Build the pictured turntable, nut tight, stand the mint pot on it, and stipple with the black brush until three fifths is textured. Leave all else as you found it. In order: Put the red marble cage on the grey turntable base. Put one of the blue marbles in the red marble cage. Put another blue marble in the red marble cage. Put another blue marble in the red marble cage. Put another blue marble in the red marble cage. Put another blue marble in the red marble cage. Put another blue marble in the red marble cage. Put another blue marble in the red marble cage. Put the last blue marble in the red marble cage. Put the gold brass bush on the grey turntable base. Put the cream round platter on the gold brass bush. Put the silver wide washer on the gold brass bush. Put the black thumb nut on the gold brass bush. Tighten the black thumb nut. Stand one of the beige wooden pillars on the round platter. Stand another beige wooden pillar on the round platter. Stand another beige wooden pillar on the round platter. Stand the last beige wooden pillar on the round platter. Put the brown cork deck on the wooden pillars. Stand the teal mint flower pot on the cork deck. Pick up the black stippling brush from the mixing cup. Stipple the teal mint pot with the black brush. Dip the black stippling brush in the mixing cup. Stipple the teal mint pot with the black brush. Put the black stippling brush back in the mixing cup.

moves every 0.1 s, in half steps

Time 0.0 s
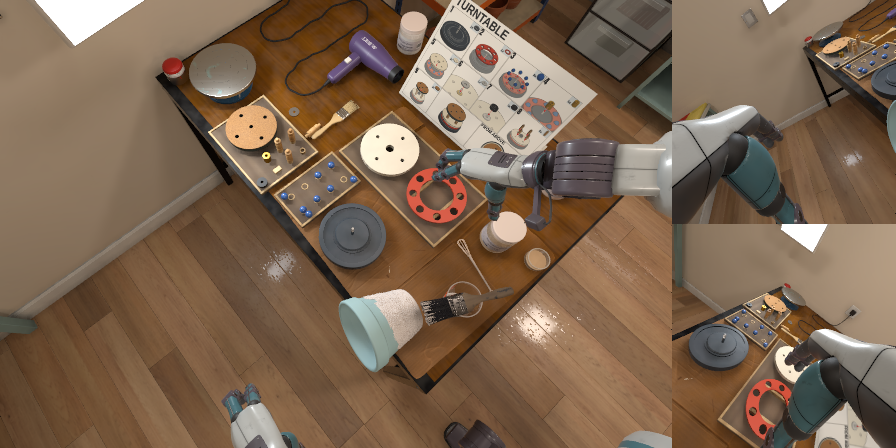C570 R564679336500600500427500568119t521487652i530630654m506630655e687586285 L466682227500600500573500432119t521514652i530370654m506370654e441695127

hold
B500501499
B501503497
B502506495
B503510492
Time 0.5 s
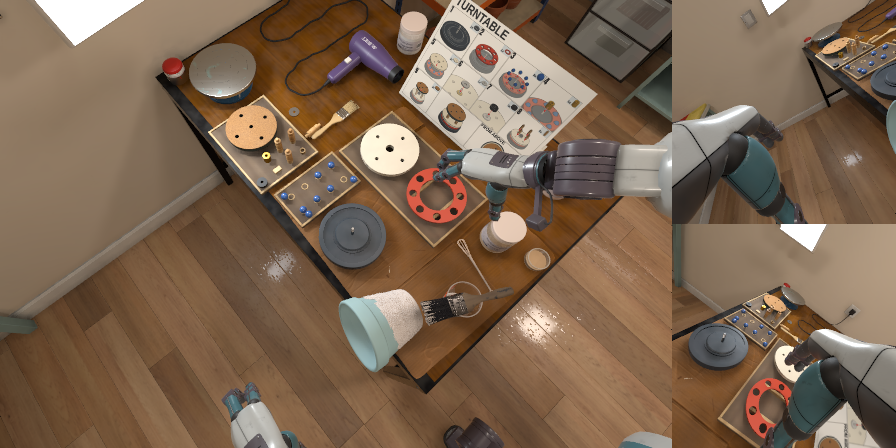C570 R565679336500600500427500569119t521487652i530630654m506630655e687586284 L466682227500600500573500431119t521514652i530370654m506370654e440695127

B503513489
B504516486
B505519483
B507522480
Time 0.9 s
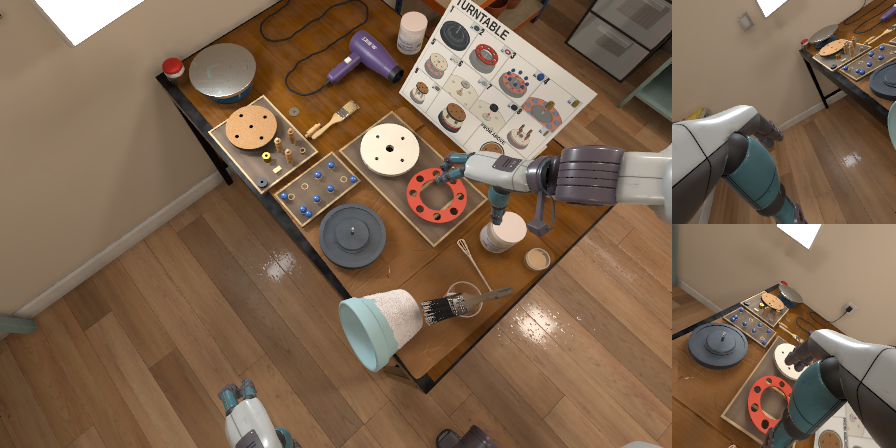C570 R566679334500600500429500571119t521487652i530630654m506630655e686586277 L464682228500600500570500429119t521514652i530370654m506370654e434695130

B507525478
B508528476
B509530474
B510532472
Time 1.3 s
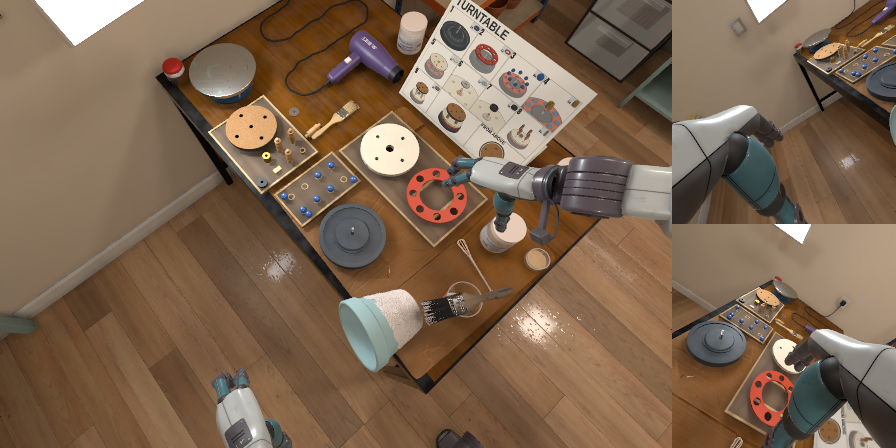C570 R568679330500600500435500576119t521487652i530630654m506630655e685586266 L459682232500600500565500424119t521514652i530370654m506370654e423695136

B510534470
B510536468
B511538467
B512539466
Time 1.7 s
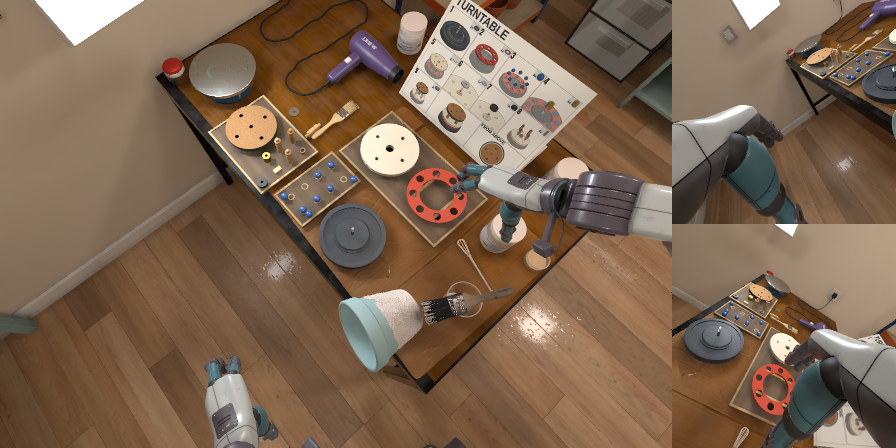C570 R572679326500600500442500581119t521487652i530630654m506630655e682586251 L454682238500600500558500419119t521514652i530370654m506370654e410695145

B512540465
B512541463
B512542463
B513543463
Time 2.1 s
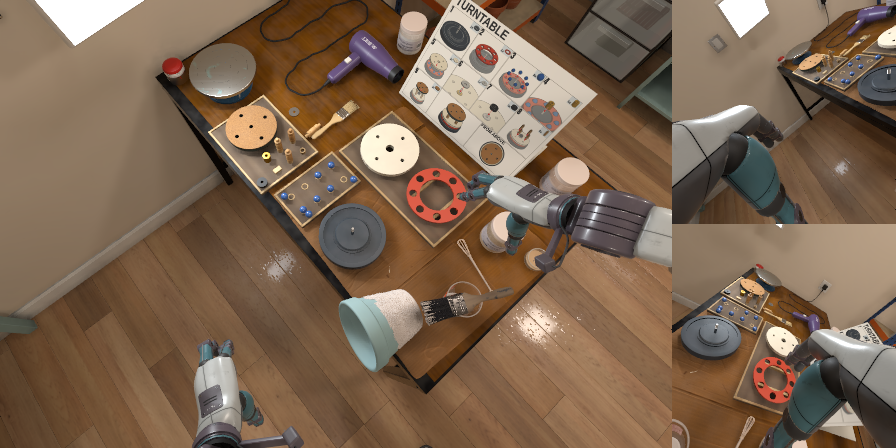C570 R575679320500600500450500587119t521487652i530630654m506630655e677586235 L449682244500600500550500413119t521514652i530370654m506370654e395695156

B513543463
B513542462
B513542463
B512541464
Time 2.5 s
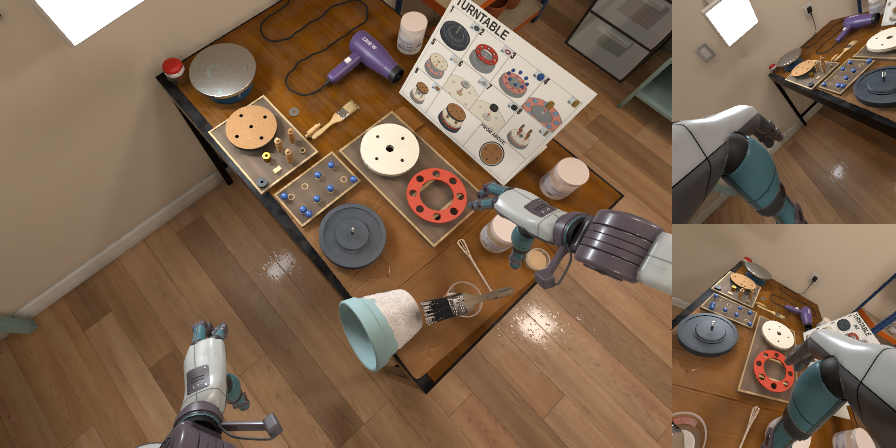C570 R577679314500600500460500591119t521487652i530630654m506630655e670586218 L444682252500600500540500408119t521514652i530370654m506370654e382695170

B512540465
B512539465
B511538466
B511537468
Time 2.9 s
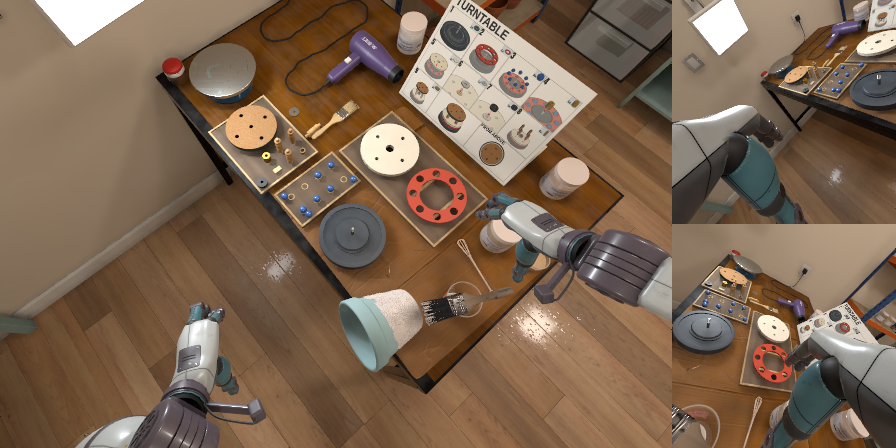C570 R578679307500600500469500595119t521487652i530630654m506630655e662586204 L440682259500600500531500405119t521514652i530370654m506370654e370695183

B510535470
B510533471
B509530473
B508528475
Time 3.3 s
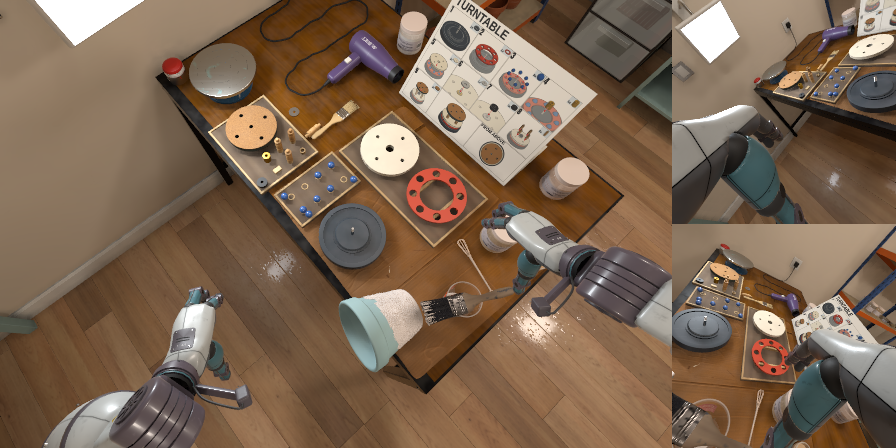C570 R579679302500600500477500597119t521487652i530630654m506630655e654586192 L437682265500600500523500403119t521514652i530370654m506370654e362695196

B507525478
B506522480
B505519483
B504517486
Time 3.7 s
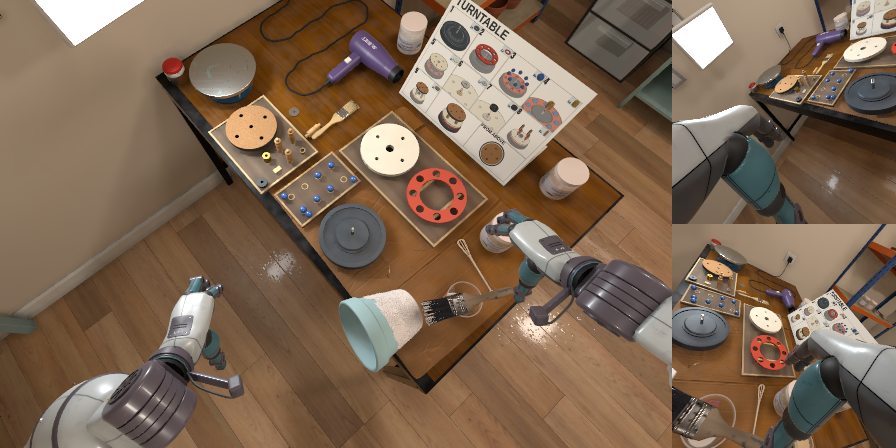C570 R580679299500600500482500598119t521487652i530630654m506630655e648586184 L436682270500600500518500402119t521514652i530370654m506370654e356695205

B504514488
B503511491
B502507494
B501503497
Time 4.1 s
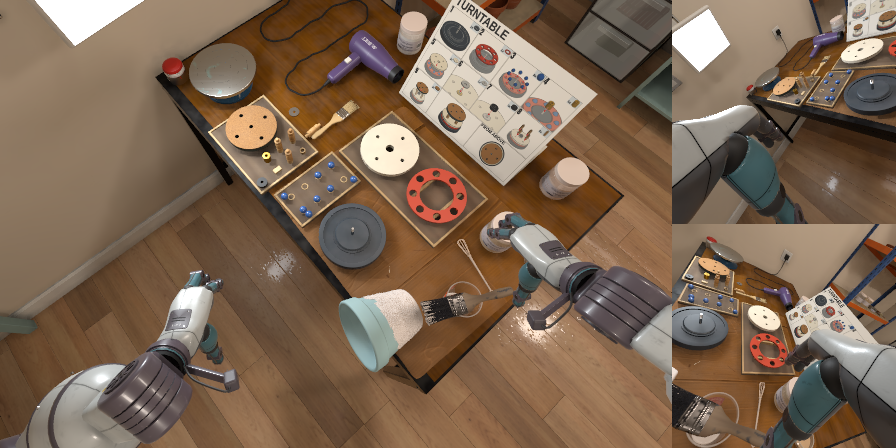C570 R580679297500600500485500599119t521487652i530630654m506630655e645586181 L435682272500600500515500401119t521514652i530370654m506370654e354695209

hold
hold
hold
hold
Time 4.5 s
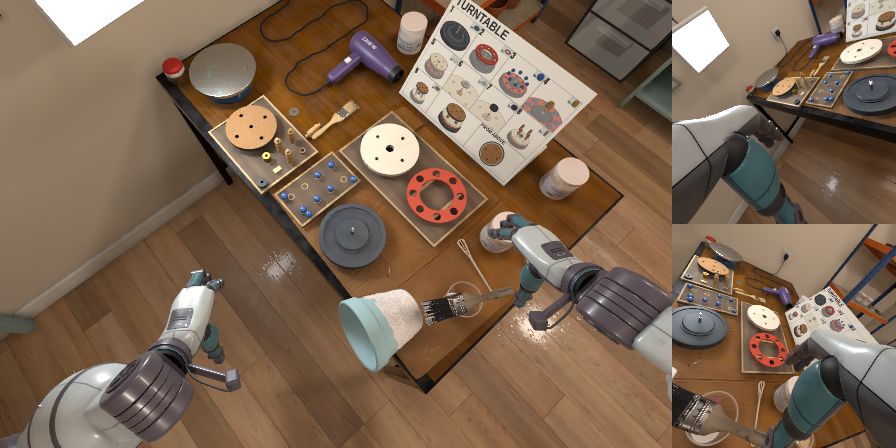C570 R580679297500600500485500599119t521487652i530630654m506630655e645586180 L436682272500600500515500401119t521514652i530370654m506370654e354695209

hold
hold
B501503497
B502506494
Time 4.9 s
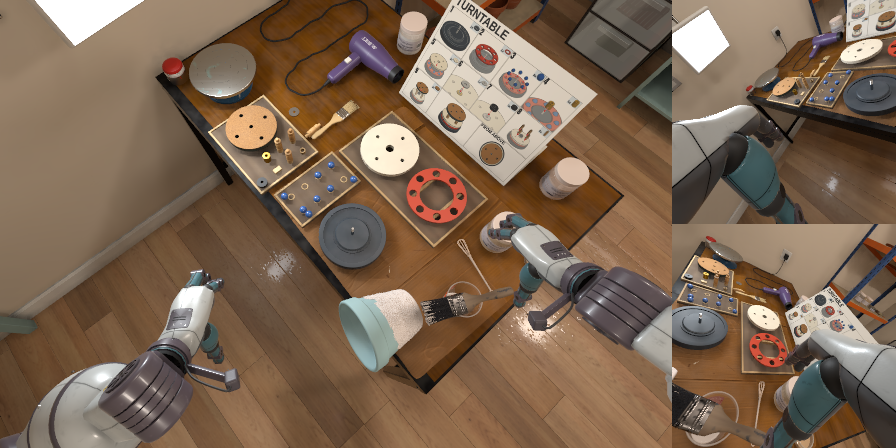C570 R580679297500600500485500599119t521487652i530630654m506630655e645586180 L436682272500600500515500401119t521514652i530370654m506370654e354695210

B503510491
B503513489
B504516486
B505519483
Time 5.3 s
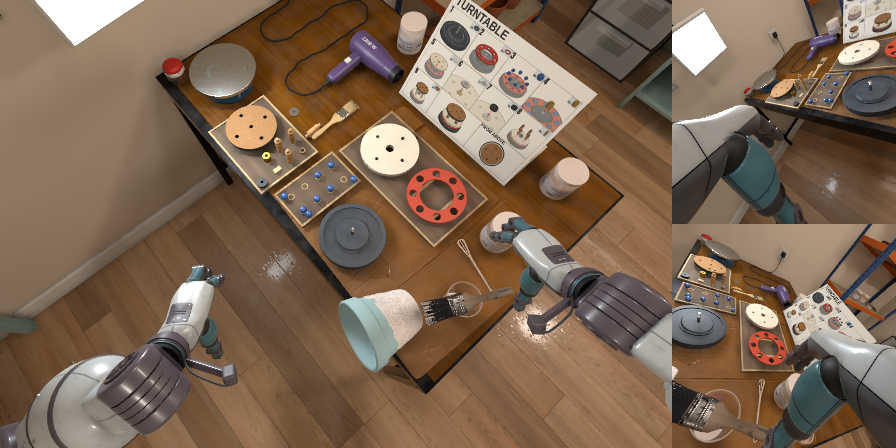C570 R580679295500600500488500599119t521487652i530630654m506630655e641586176 L435682274500600500512500401119t521514652i530370654m506370654e351695214

B506522481
B507525479
B508527476
B509530474
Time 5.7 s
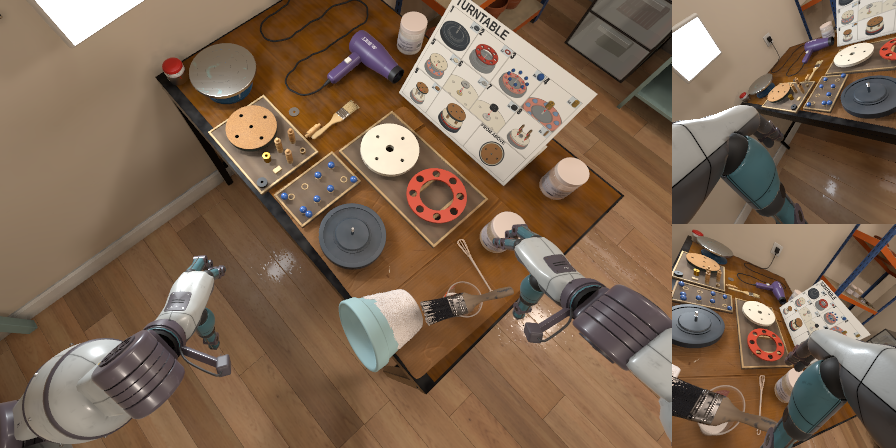C570 R580679291500600500494500600119t521487652i530630654m506630655e634586169 L434682279500600500506500400119t521514652i530370654m506370654e347695224

B509532472
B510534470
B511535468
B511537466
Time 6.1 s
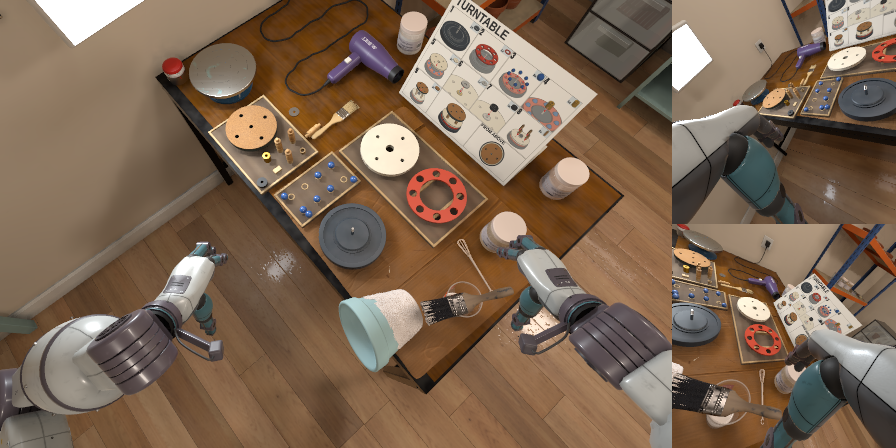C570 R580679286500600500501500600119t521487652i530630654m506630655e624586160 L433682285500600500499500400119t521514652i530370654m506370654e342695239

B511539465
B512541464
B512541464
B512542463
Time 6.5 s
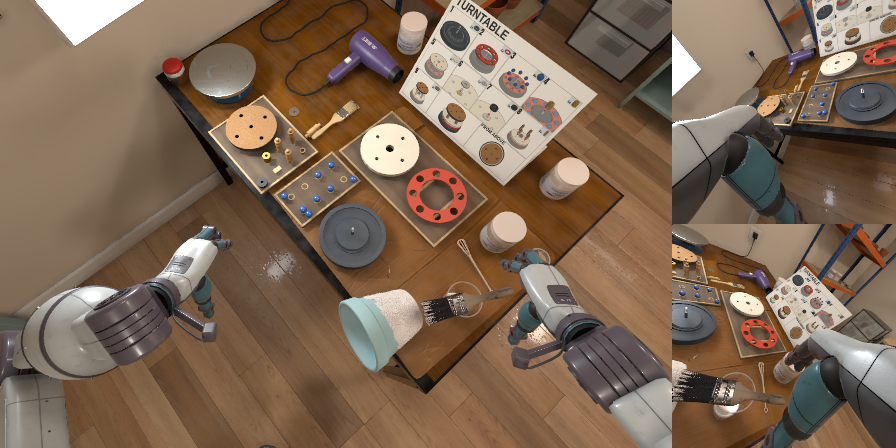C570 R579679280500600500511500599119t521487652i530630654m506630655e610586149 L433682293500600500489500401119t521514652i530370654m506370654e338695256

B513542463
B513543462
B513542463
B512542463
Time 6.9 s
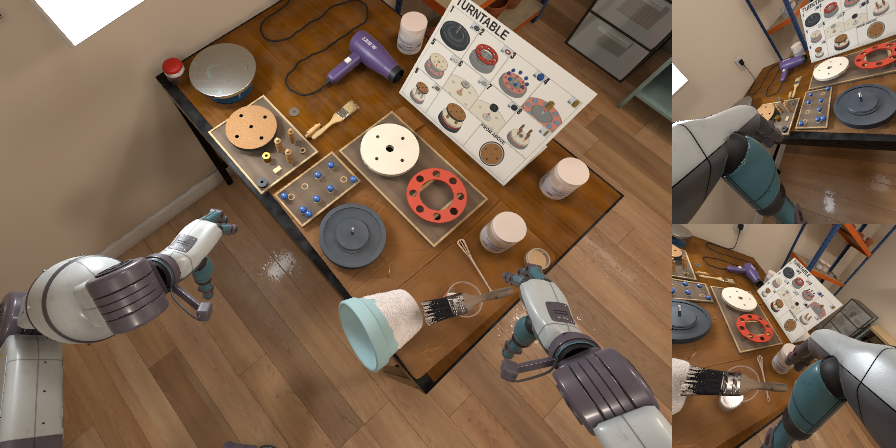C570 R577679272500600500523500597119t521487652i530630654m506630655e594586140 L434682303500600500477500403119t521514652i530370654m506370654e335695275

B512541463
B512541463
B512540465
B512539466
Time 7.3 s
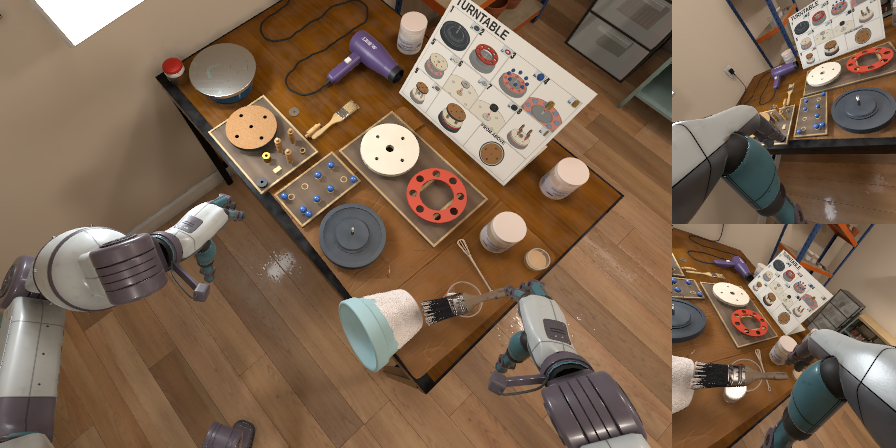C570 R575679266500600500533500595119t521487652i530630654m506630655e579586133 L435682311500600500467500405119t521514652i530370654m506370654e334695293

B511537467
B510535469
B509533471
B509531472
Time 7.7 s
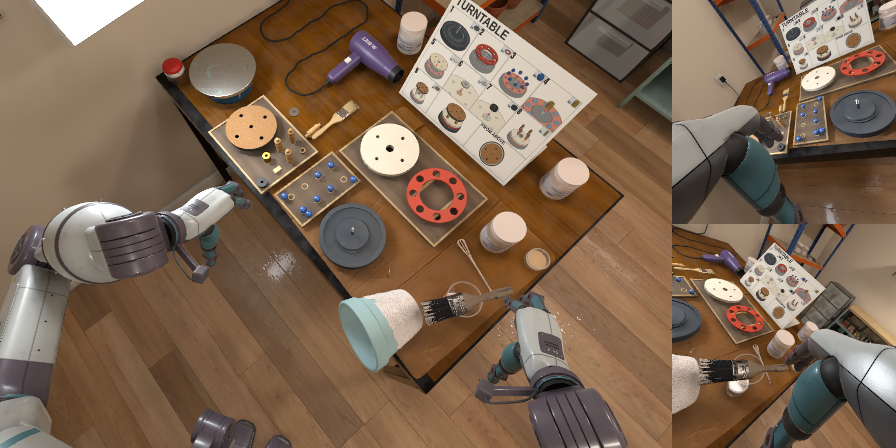C570 R573679262500600500540500592119t521487652i530630654m506630655e564586128 L437682318500600500460500408119t521514652i530370654m506370654e335695309

B509529474
B508527477
B507524479
B506521481
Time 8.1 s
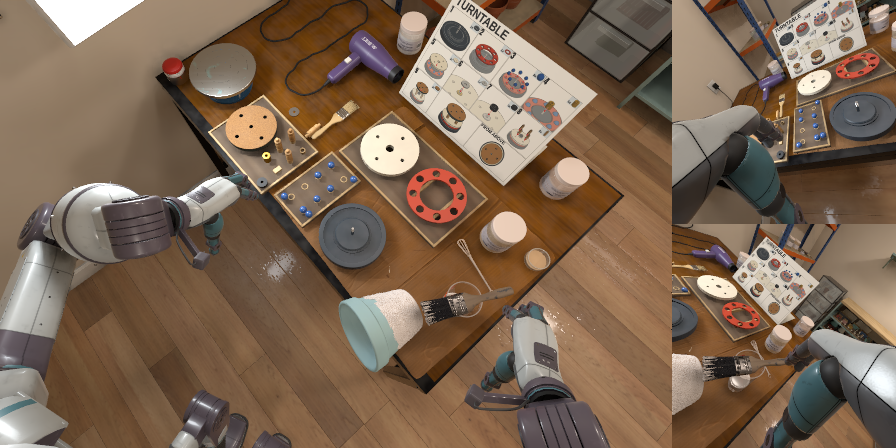C570 R570679258500600500547500588119t521487652i530630654m506630655e553586125 L439682324500600500453500412119t521514652i530370654m506370654e336695322

B505518484
B504515487
B503512490
B502508493
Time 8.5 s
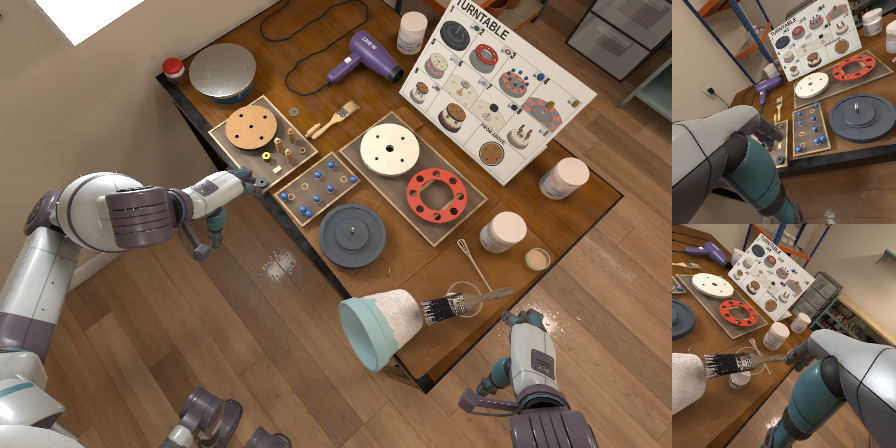C570 R569679255500600500550500586119t521487652i530630654m506630655e546586124 L440682327500600500450500414119t521514652i530370654m506370654e338695329

B501505496
hold
hold
hold
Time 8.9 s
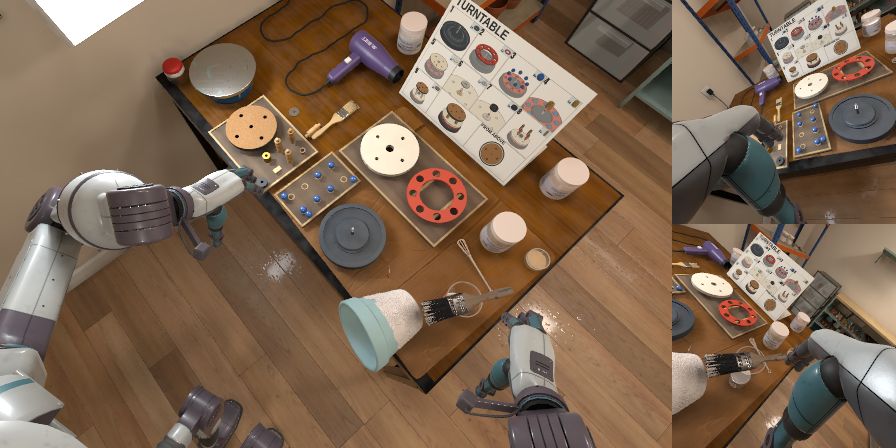C570 R568679255500600500551500586119t521487652i530630654m506630655e545586124 L441682327500600500449500414119t521514652i530370654m506370654e338695330

Ri500501500
Rt500495498i500507497m500503498
Rt497485492i500520489m500512493
Rt500476485i500526482m500519487
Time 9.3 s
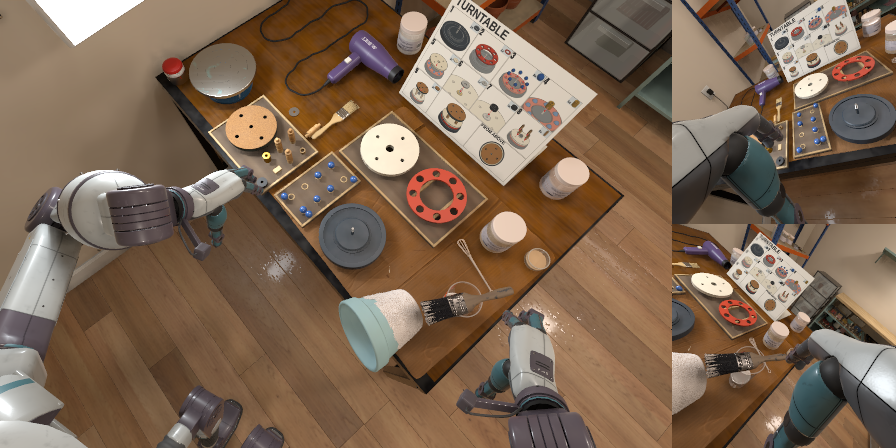C570 R568679255500600500551500586119t520478648i530639650m506637650e545586124 L441682327500600500449500414119t521514652i530370654m506370654e338695330

Rt501475482i500525480m500520485
Rt501482485i500515486m500519484
Rt500492491i500508490
Rt500497496i500503496m500508493
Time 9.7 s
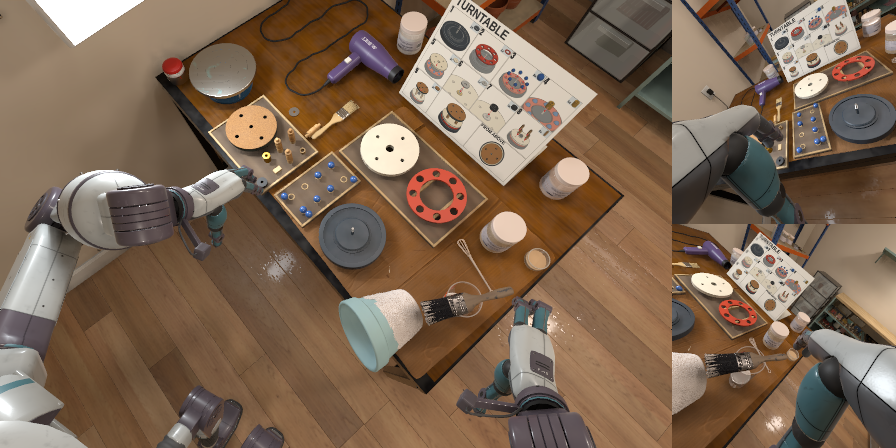C570 R568679255500600500551500586119t521456631i530659632m506658633e545586124 L441682327500600500449500414119t521514652i530370654m506370654e338695330

hold
R500500502
R498500512500502500500
R497500524
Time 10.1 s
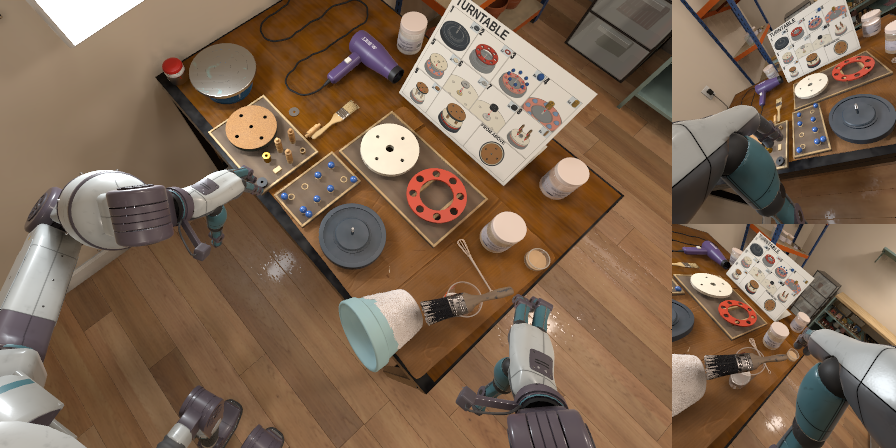C570 R568679256500600500551500586119t521456630i530660631m506661631e545586125 L441682327500600500449500414119t521514652i530370654m506370654e338695330

R495498540500504500500
R493500554500506500500
R492500570500508500500
R488502580500508500500
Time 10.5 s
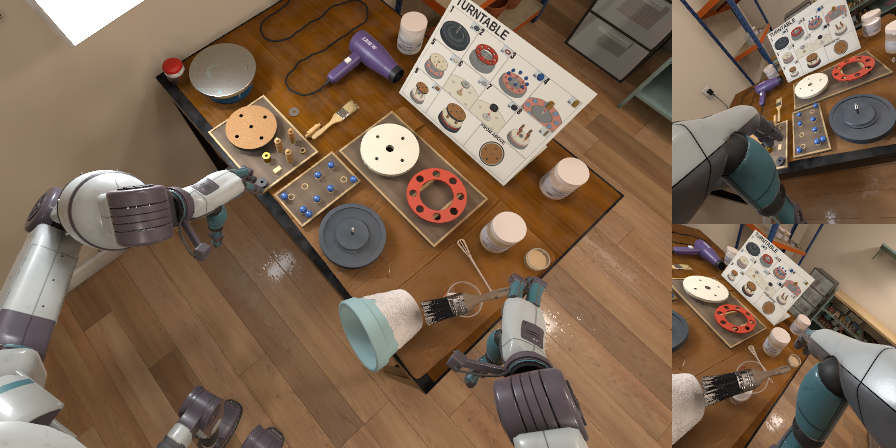C570 R567679268500600499555501583119t521456630i530660631m506661631e547581137 L441682327500600500449500414119t521514652i530370654m506370654e338695330

R484502590502508500500
R484502596502508500500
R486502598502510498500e510494602
R488500598502510498500e524522589
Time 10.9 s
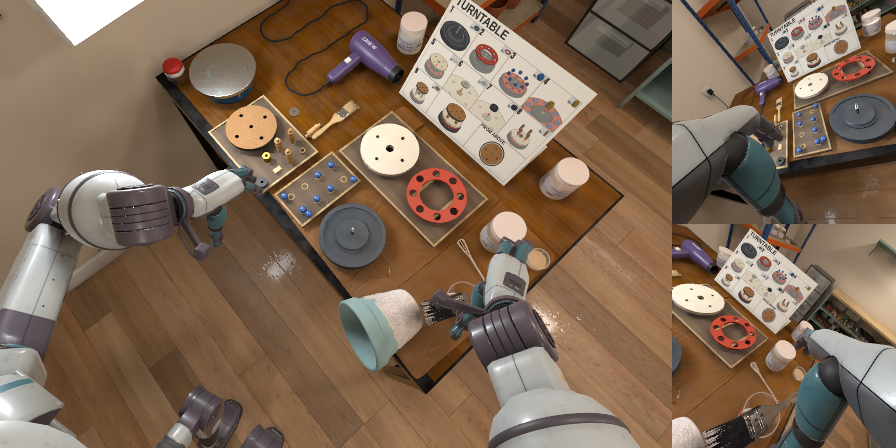C570 R564679287500600499560501580119t521456630i530660631m506661631e548576159 L441682327500600500449500414119t521514652i530370654m506370654e338695330

R490500596502510500500e528534581
R490500594502508500500e530542579
R488502594502508500500e528546581
R486506594502510498500m500499501e524550583
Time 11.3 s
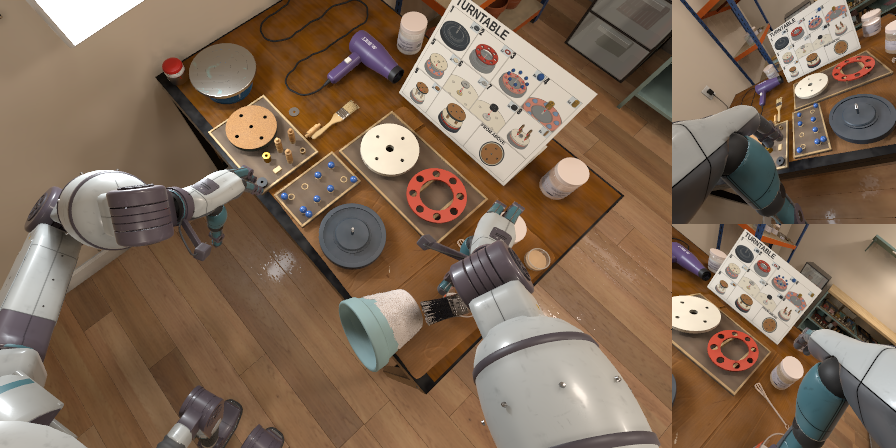C570 R562679304500600499565501576119t521456630i530660631m506661631e553584176 L441682327500600500449500414119t521514652i530370654m506370654e338695330

R488514596502510498500e524560585
R492524596502508498500i500499500m500499500e524566587
R496536592502508500500t500502501i500498501m500499500e520570586
R498544586502508500500i500498502m500498502e512566584
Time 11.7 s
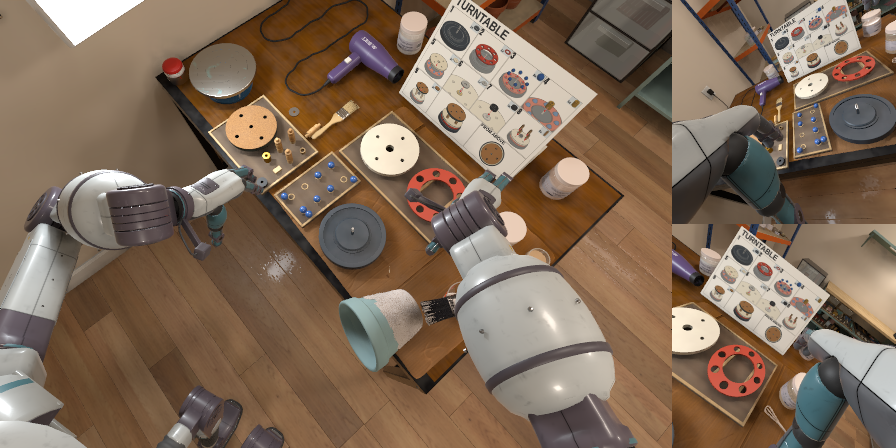C570 R560685325500600499570501571119t522456631i530659631m506659632e557596194 L441682327500600500449500414119t521514652i530370654m506370654e338695330

R500554582502506500500t500503502i500499501m500499501e510572580
R502554580502506498500t500507505i500495503m500497502e508576574
R504558576502506498500t500501500i500501500m500501500e506584572
R504558574502506498500t500504503i500498502m500498501e498576570
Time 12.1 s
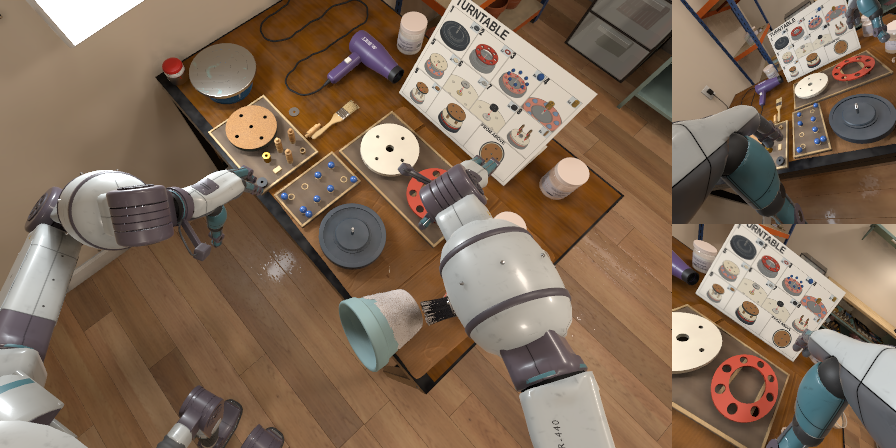C570 R560696341500600499573501568119t521461633i530657633m506658633e559611210 L441682327500600500449500414119t521514652i530370654m506370654e338695330

R504554570502506500500t500499499i500502500m500500501e494570564
R502548564t500501500i500499500e491564558
R499540552502504498500t500503503i500497502m500499501e491556548
R499532542t500499500i500498501m500499501e493548536
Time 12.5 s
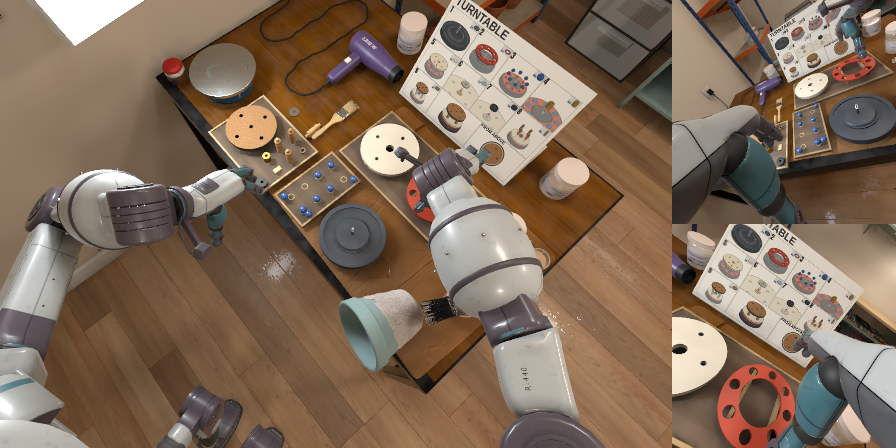C570 R561705353500600499576501565119t521462635i530655634m506657635e557624223 L441682327500600500449500414119t521514652i530370654m506370654e338695330

R499524528502502498500t500501501
R502514518t500498498i500501500m500499501e498528512
R500506508
hold
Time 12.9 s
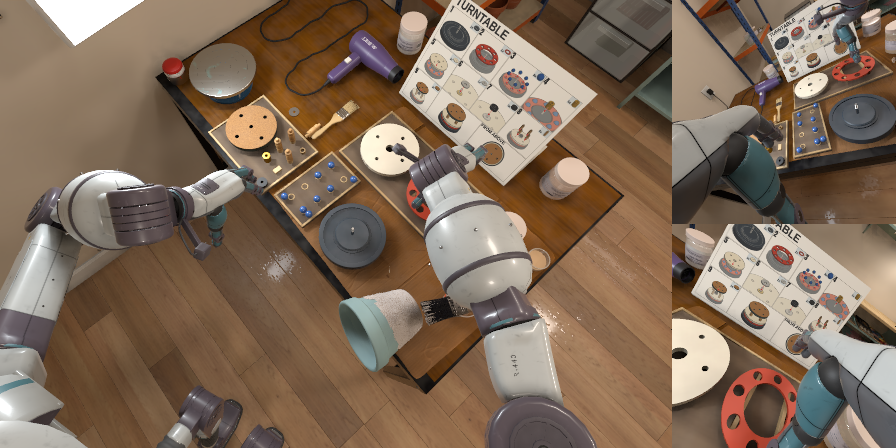C570 R561708357500600499576500565119t521461634i530656634m506656636e556630226 L441682327500600500449500414119t521514652i530370654m506370654e338695330

hold
R500500500t500499499
R500506500t500500501i500499500
R500512500t500503502i500497502m500499501
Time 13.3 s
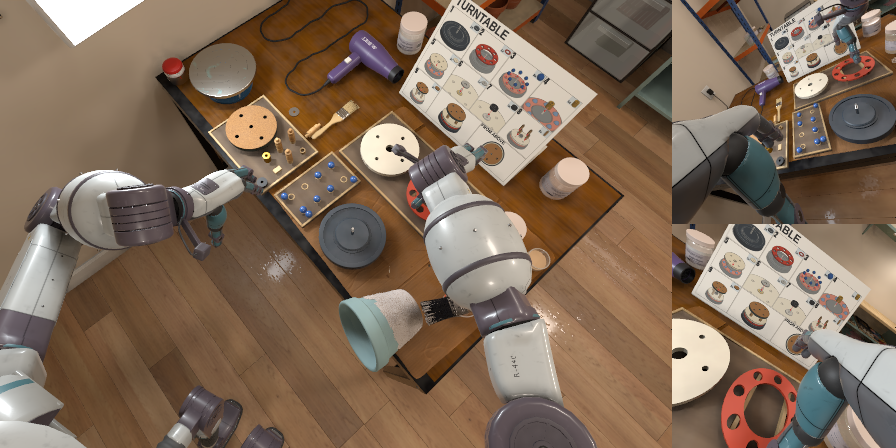C570 R561708357500600500576500565119t521460633i530655635m506656636e556630226 L441682327500600500449500414119t521514652i530370654m506370654e338695330

R500520500t500499500i500500501m501500500
R500526500t500503502i500497502m500498501
R500532500t500500501i500500501m500499501e502520502
R502536500t500503502i500498501
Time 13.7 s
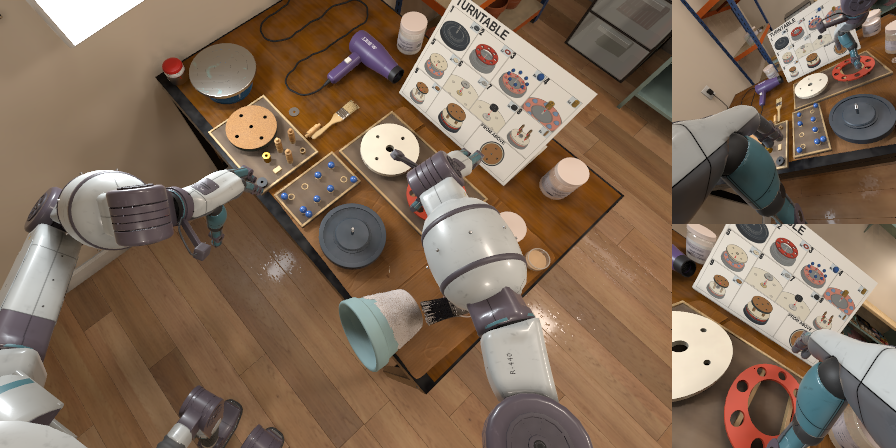C570 R561714357500600500576500565119t521463636i530653637m506654637e556633227 L441682327500600500449500414119t521514652i530370654m506370654e338695330

R502542500t500506504i500496502m500498501e504530500
R500544498t500500502i500499501m500498502
R498544500t500501501i500499501m500499500e502534502
R500536502t500497499i500502499m500500501
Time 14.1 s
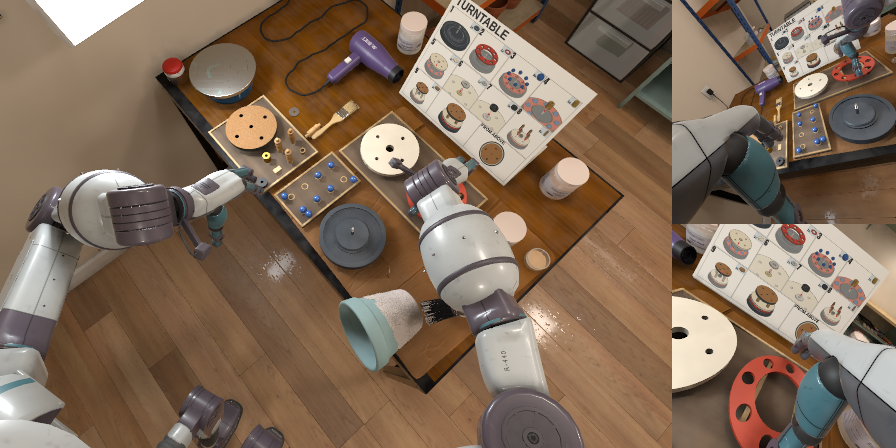C570 R561722357500600499576500565119t521465638i530652638m506653638e557638228 L441682327500600500449500414119t521514652i530370654m506370654e338695330

R500532500t500500499i501500500e502530502
R500526500t500504503i500497502m500498501
R500520500t500499500i500501500m500500499
R500510502t500503502i500498501m500499500e500512500
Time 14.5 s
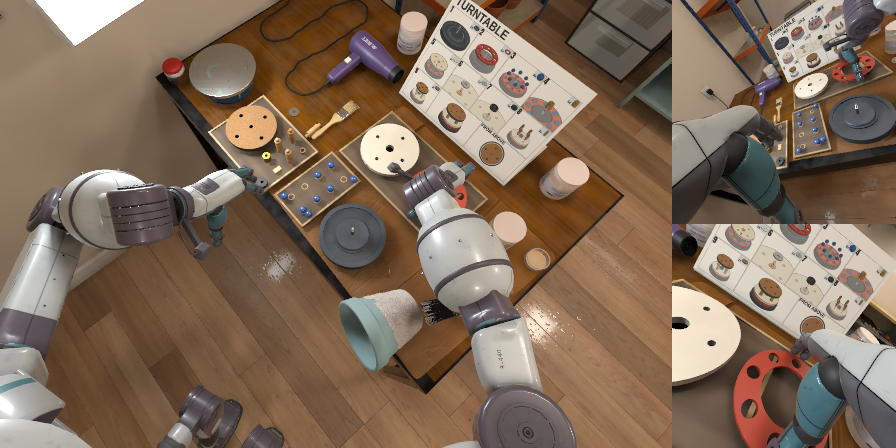C570 R561727357500600500576500565119t522466639i530651638m506652638e557643228 L441682327500600500449500414119t521514652i530370654m506370654e338695330

Rt500497499i500501500m500501501
hold
Rt500497499i500501500m500500501
hold
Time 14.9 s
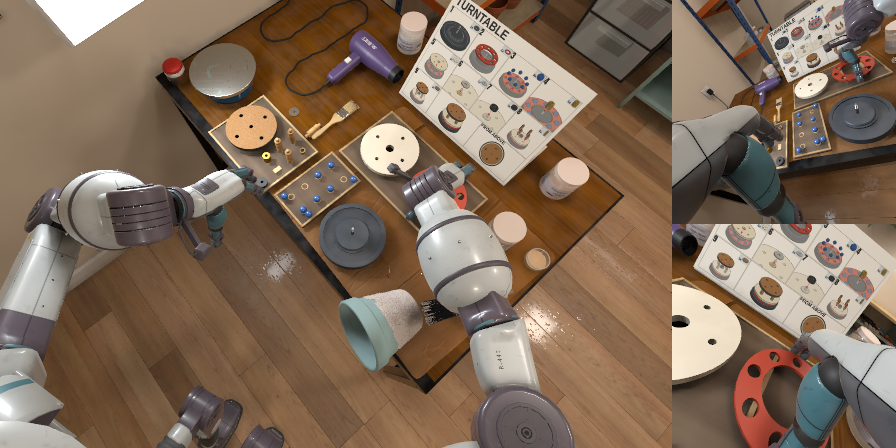C570 R561728357500600500576500565119t521464638i530651639m506653639e557644228 L441682327500600500449500414119t521514652i530370654m506370654e338695330

hold
R500496500t500501501i500499501
R500494500t500504503i500497502m500498501
R500494500t500502501i500498501
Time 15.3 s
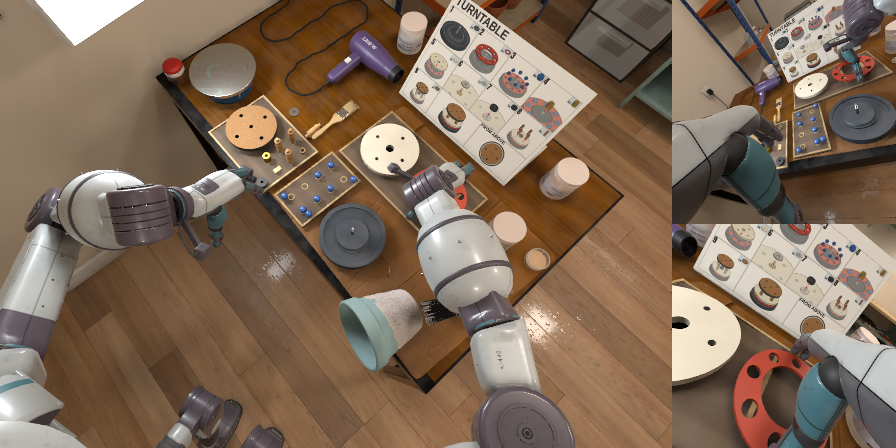C570 R561727357500600500576500565119t521465640i530650640m506652640e557644228 L441682327500600500449500414119t521514652i530370654m506370654e338695330

Rt500505502i500496503m500495504
Rt500502501i500498501m500499500
Rt500507504i500494503m500498501
Rt500499500i500501500m500499502
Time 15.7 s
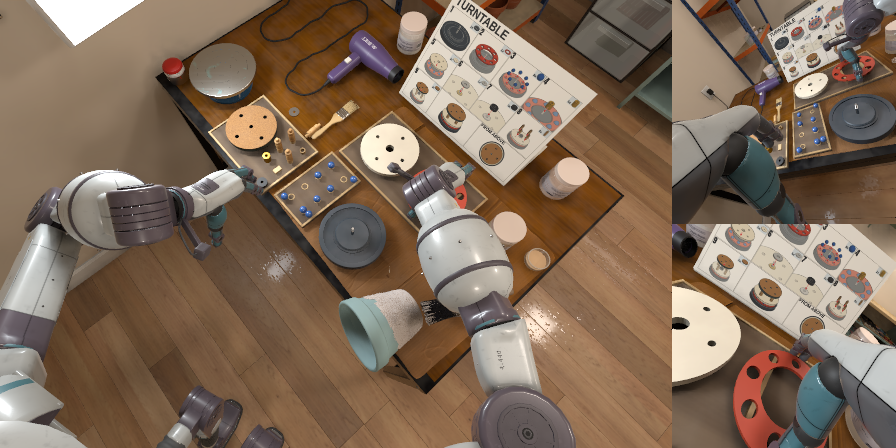C570 R561727357500600500576500565119t522469642i530647641m506649641e557644228 L441682327500600500449500414119t521514652i530370654m506370654e338695330

Rt500496497i500502499m500497503
Rm500496504
Rm500494504
Rt500499499m500495504
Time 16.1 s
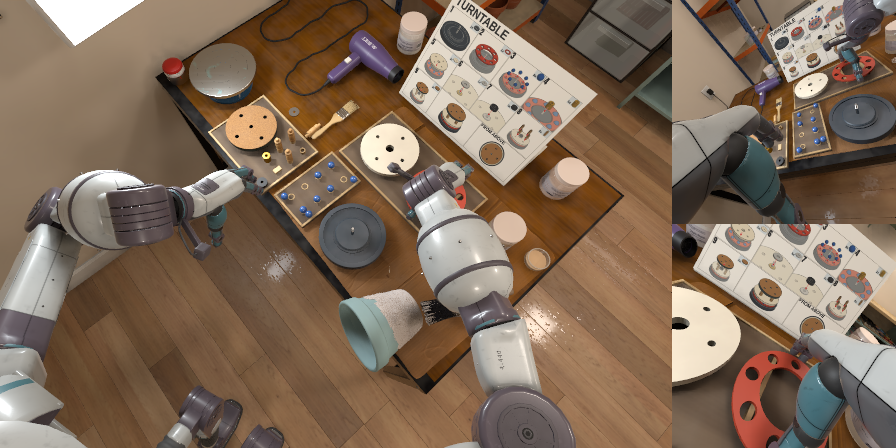C570 R561727357500600500576500565119t522464638i530649640m506644646e557644228 L441682327500600500449500414119t521514652i530370654m506370654e338695330

Ri500499500m500499500
Rt500505503i500496502m500499499
Rt500510506i500493504m500497500
Rt500512507i500492504m500496501
